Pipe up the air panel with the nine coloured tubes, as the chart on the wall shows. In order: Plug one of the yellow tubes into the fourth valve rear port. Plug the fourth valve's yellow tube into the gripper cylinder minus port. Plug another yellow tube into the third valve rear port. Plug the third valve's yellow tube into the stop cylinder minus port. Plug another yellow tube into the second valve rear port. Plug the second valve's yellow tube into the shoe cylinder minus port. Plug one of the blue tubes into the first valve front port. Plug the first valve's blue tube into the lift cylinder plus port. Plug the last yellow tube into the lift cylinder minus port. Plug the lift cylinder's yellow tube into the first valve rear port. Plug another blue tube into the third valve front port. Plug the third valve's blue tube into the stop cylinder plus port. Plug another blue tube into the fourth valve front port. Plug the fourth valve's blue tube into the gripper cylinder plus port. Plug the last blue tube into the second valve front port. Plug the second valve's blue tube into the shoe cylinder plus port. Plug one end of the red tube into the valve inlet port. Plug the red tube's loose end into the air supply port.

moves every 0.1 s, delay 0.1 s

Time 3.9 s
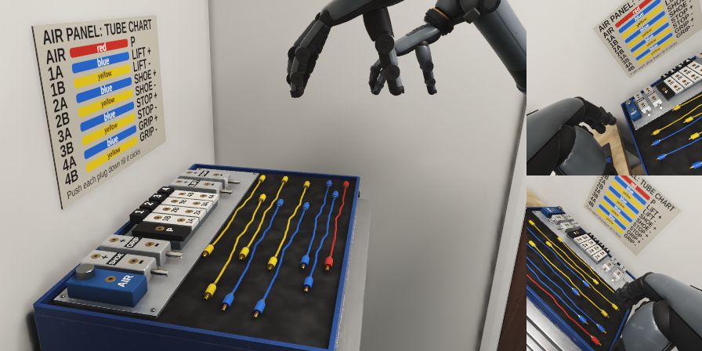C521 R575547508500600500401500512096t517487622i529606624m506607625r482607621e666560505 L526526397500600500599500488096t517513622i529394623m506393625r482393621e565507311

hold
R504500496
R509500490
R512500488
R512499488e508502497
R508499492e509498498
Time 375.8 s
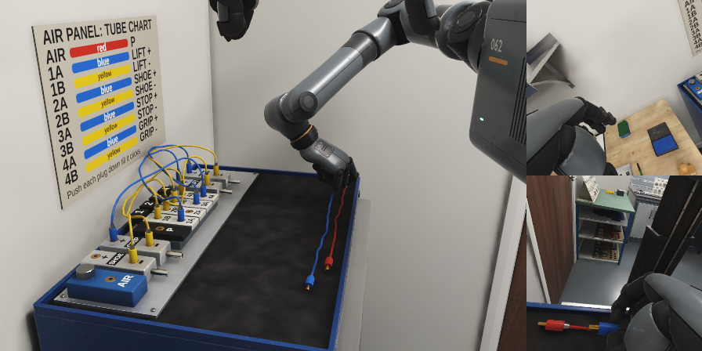C521 R542603512516591539582510443000t517534608i525557609m506544566r487542559e579514536 L510503329500600500600500498096t517513622i529394623m506393625r482393621e610483293

R484477493499504500500t501506497i500494497m500501500
R475468490497506501500m500501499r500500499
R468463486496509502500i499493497m500501498r500500498
R459469482494514503500t501507496i499493496m500500498
R452479479492518504500t501507497
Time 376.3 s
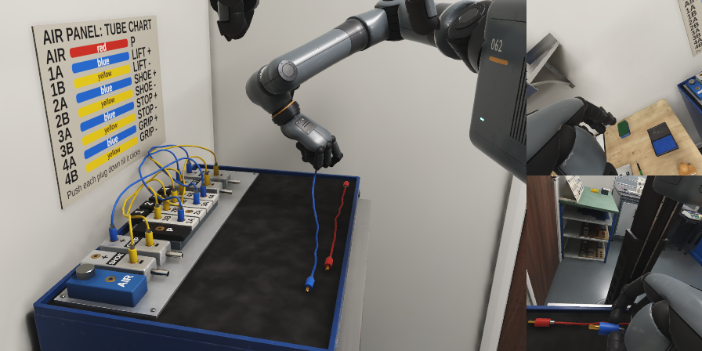C521 R530588507517593532574509433000t517535608i525557609m506545565r487542557e576512535 L510503329500600500600500498096t517513622i529394623m506393625r482393621e610483293

R447486477490521506500t501508497i499492496e477509492
R447490476490523507500r500501500e478508492
R450491477491524509500e484505494
R455492478491524510500
R462493481493524512500
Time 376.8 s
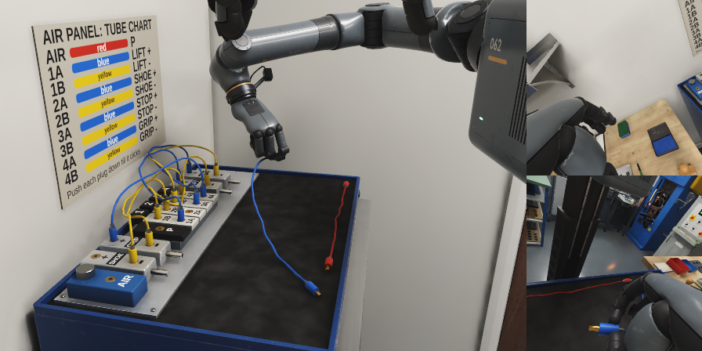C521 R504581495514598511543503410000t516535608i525557609m506545564r486543557e565517531 L509503329500600500600500498096t517513622i529394623m506393625r482393621e610483293

R468494484495525513500
R474495487496524514500
R477496487497524515500
R478497487498524515500
R478497488498524514500
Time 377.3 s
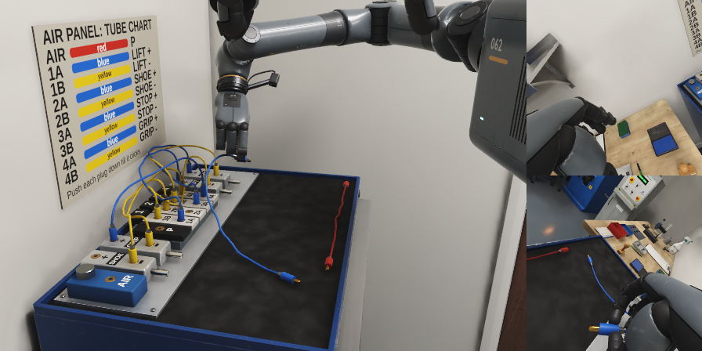C521 R484578485490599500494500400000t516535608i525557609m506545564r486543557e569515533 L510503329500600500600500498096t517513622i529394623m506393625r482393621e610483293

R478497488498525514500
R478498487498524514500
R481498488498520513500e505491501
R484497489498517512500
R486497490499516511500
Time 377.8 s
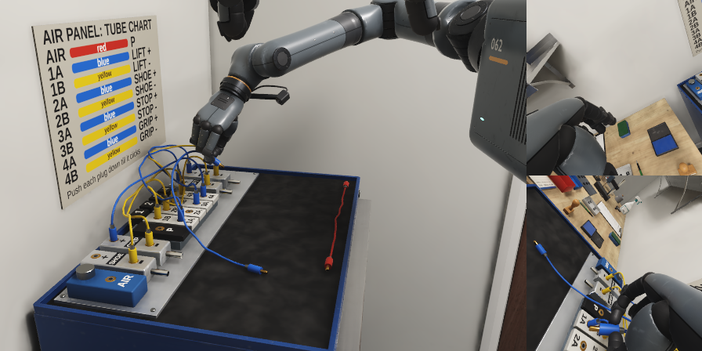C521 R472576480469595506457492410000t516535608i525557609m506545564r486543557e573511534 L510503329500600500600500498096t517513622i529394623m506393625r482393621e610483293

R488499490499515510500e502519502 Le500499500
R488500490499515510500e502535501 Le501499500
R488502493500517510500e502544499
R491509497503520511500t503508496e501550495
R495517500507523511500
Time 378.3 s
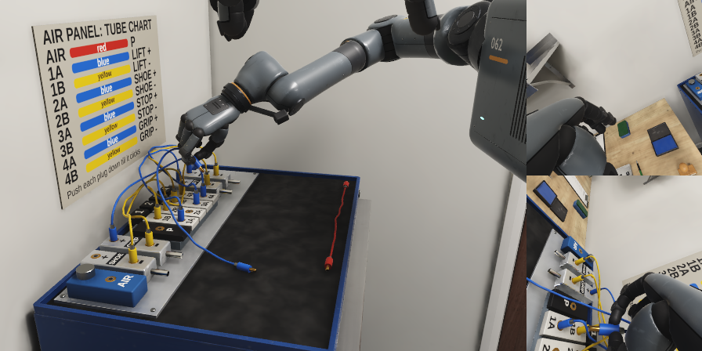C521 R463576476455587520432481429000t516535608i525557609m506545564r486543557e573524534 L510503329500600500600500498096t517513622i529394623m506393625r482393621e610483293

R497522502509524511500
R497523502510525511500
R498523502510524510500
R498523502510523510500
R499521501509521509500
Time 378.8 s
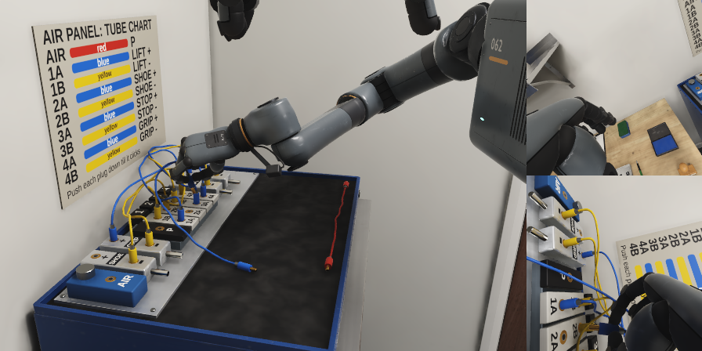C521 R461588478456572553411475461000t517535608i525556609m506545564r486543557e570552524 L510503329500600500600500498096t517513622i529394623m506393625r482393621e610483293

R499518500507517507500e487522475
R499513500505513505500
R500509500504509503500
hold
R500501500501501501500
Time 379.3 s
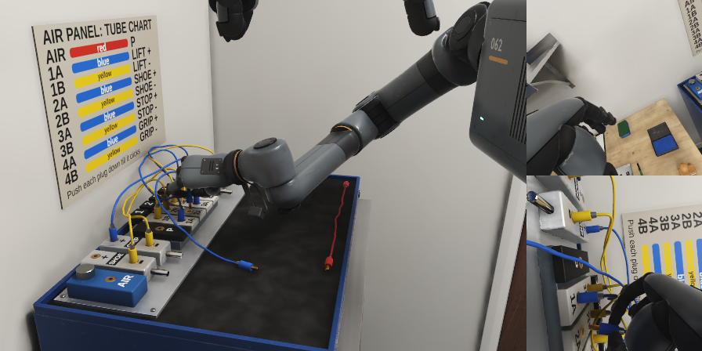C521 R461595479466562571407469482000t517535608i525556609m506545564r486543557e564563512 L510503329500600500600500498096t517513622i529394623m506393625r482393621e610483293

hold
hold
hold
R500503503501500500500
R499506505502500501500t502506498i499495497m500500499
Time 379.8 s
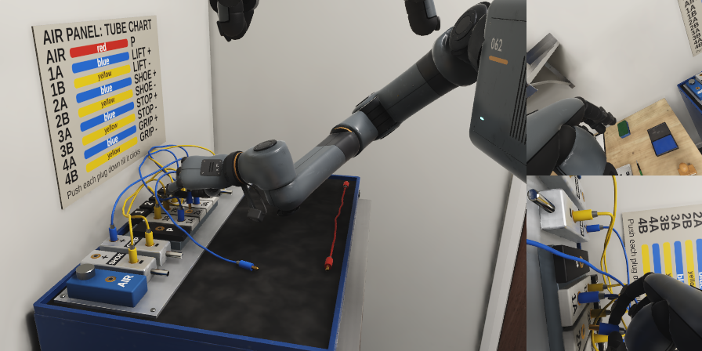C521 R461595479465561571407468482000t517535608i525556609m506545564r486543557e564564512 L510503329500600500600500498096t517513622i529394623m506393625r482393621e610483293

R499506505502500501500t502505498
R499504503t501505498
R498502502
R498501502
R499501502
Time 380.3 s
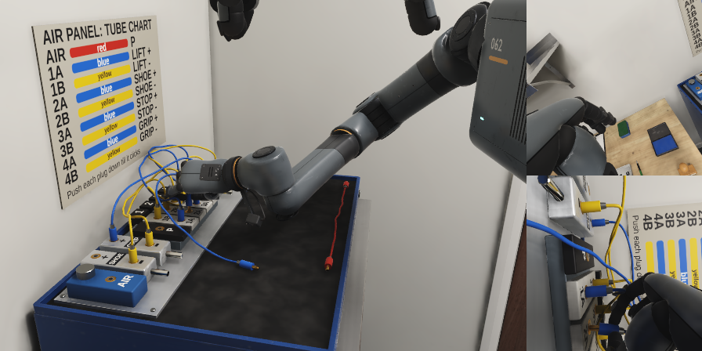C521 R460597481465559572407468481000t517535608i525557609m506545563r486543557e564564512 L510503329500600500600500498096t517513622i529394623m506393625r482393621e610483293

R499501503
R499501503
R499502503
R499502502
R499502500
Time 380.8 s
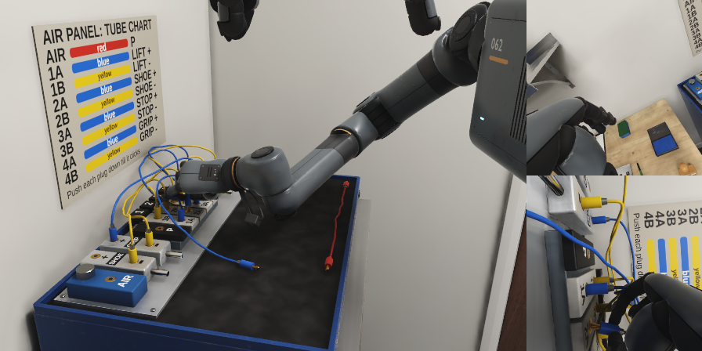C521 R459598482465559572407468481000t517535608i525557609m506545563r486543557e564564512 L510503329500600500600500498096t517513622i529394623m506393625r482393621e610483293

R500501497
R502501495t502506498m500500501
R503501493t502507497i500494496
R503501492t502508497i499493496
R503502492t502509496i499492495
